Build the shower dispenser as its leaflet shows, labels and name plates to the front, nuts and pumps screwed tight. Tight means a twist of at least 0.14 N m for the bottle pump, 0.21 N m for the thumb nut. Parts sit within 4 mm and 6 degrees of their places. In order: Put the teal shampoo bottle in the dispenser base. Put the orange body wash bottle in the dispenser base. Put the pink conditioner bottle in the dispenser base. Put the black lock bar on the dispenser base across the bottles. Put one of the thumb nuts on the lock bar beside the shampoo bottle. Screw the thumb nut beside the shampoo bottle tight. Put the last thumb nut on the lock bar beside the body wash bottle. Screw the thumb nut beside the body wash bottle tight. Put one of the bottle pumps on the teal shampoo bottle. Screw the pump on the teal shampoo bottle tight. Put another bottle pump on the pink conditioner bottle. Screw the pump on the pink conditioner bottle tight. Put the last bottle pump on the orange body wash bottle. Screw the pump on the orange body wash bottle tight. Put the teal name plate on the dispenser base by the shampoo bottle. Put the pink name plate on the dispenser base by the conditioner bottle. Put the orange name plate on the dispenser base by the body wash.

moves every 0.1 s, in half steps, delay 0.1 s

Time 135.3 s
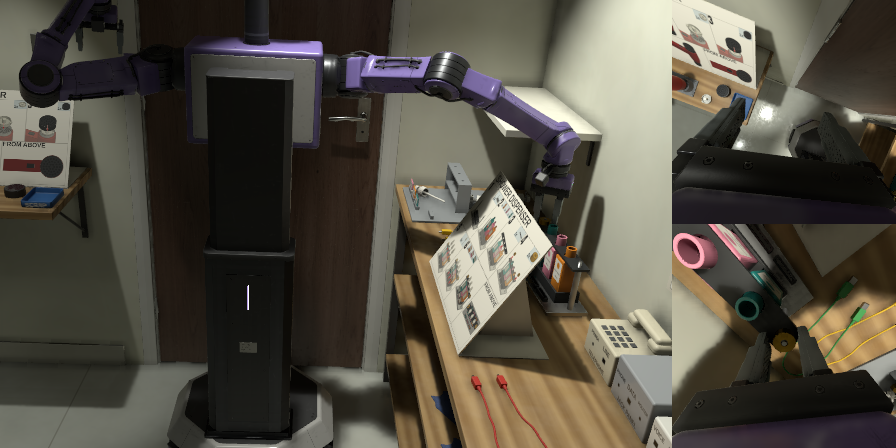C524 R644672655500600500410501543034e569580649 L340594739484590541597507523094e330600656

hold
hold
R500500500500524500500
R500500500500564500500
R500500500500602500500e511476521
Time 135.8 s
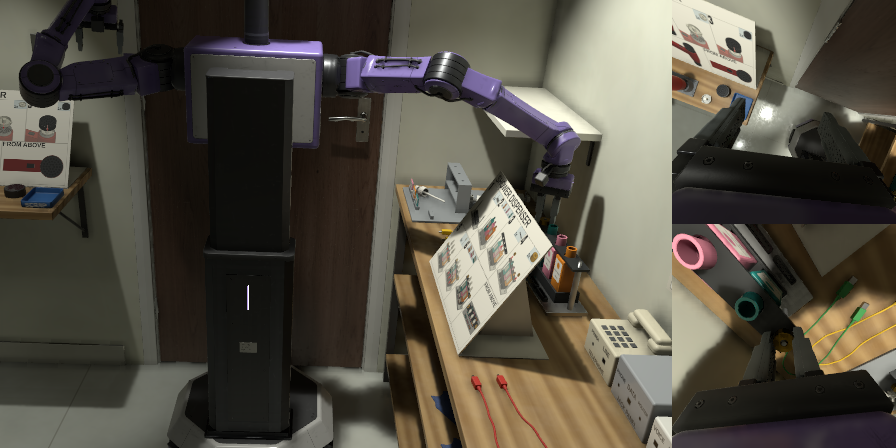C524 R644672655500600500411500546025e569580649 L339594739484590541597507523094e330600656

R500500500500624500500
R500500500500632500500
R500500500500634500500e514472533
R500500500500634500500
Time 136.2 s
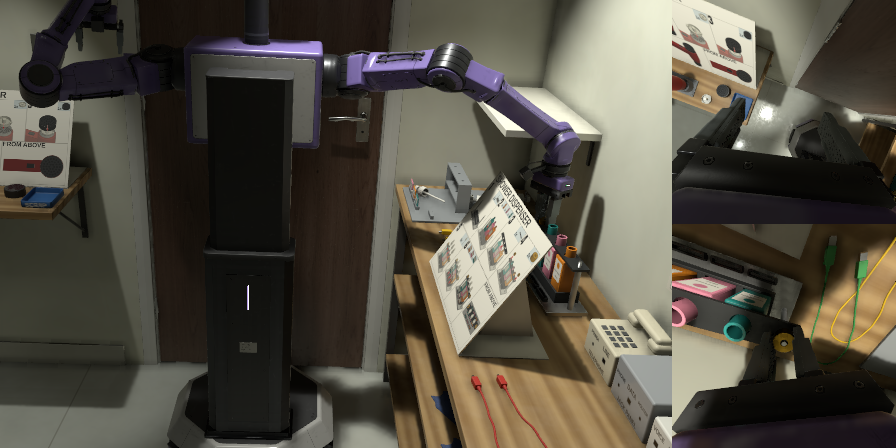C524 R644672655500600500454500589025e571576653 L339594739484590541597507523094e330600656

R500500498500634500500
R500500498500636500500
R500500498500636500500e515480537
R500500498500636500500
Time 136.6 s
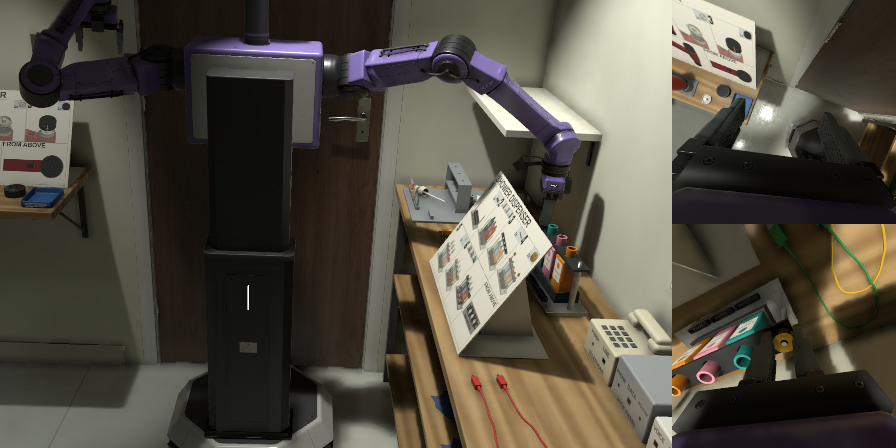C524 R644672655500600500529500596025e574572659 L339594739484590541597507523094e330600656

R500500498500634500500
R500500498500612500500
R500500498498572500500
hold
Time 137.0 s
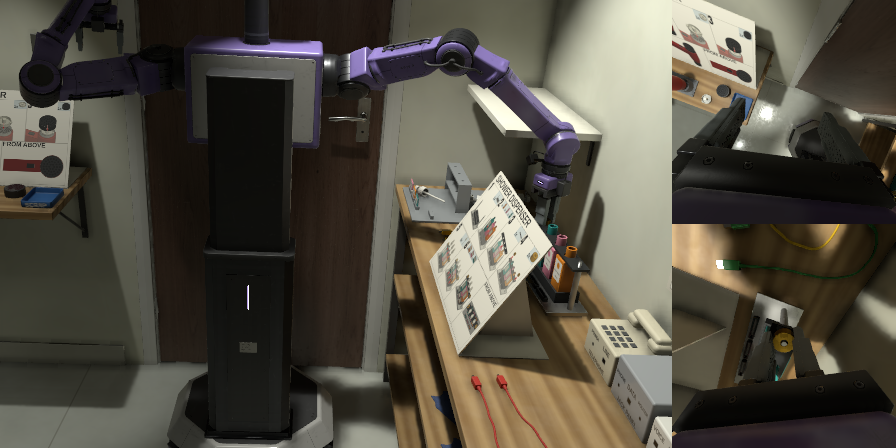C524 R644672655500600500586500552025e576569665 L340594739484590541597507523094e330600656

hold
hold
hold
R500500498500504500514
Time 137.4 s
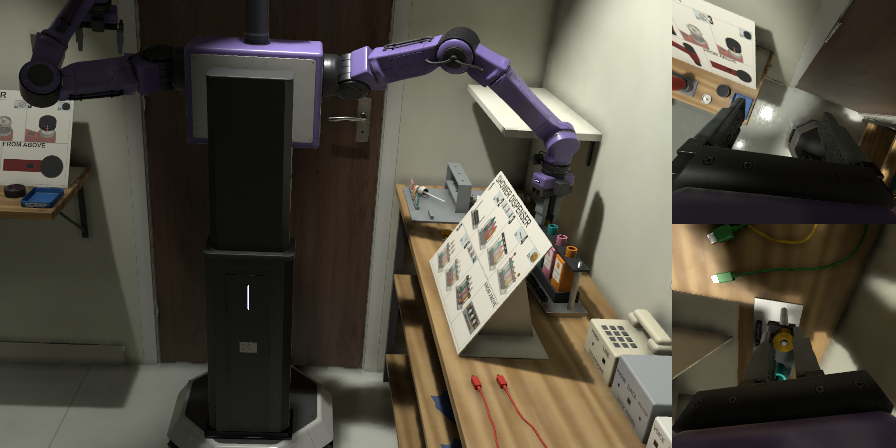C524 R644672655500600499592500540025e577568667 L340594739484590541597507523094e330600656

R502498499500504500512
R502486499
R502474499500502498500
R499466489494498490500
